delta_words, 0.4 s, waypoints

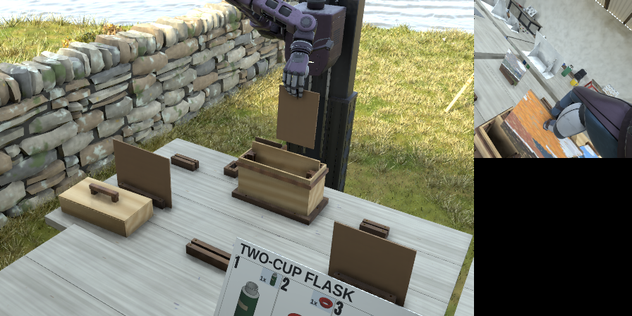R 185 522 1313, -1 99 -10, -33 -10 -94, 0, tips 14 32 104, 18 43 106, 2 40 105, -11 38 102, -22 38 91. Base. Camera 893, 0 49 87, 100 -1 0

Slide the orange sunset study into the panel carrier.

R right 28 near 14 ccw 1t500541470i496469481m502490494r501496498l499500500 B500500500
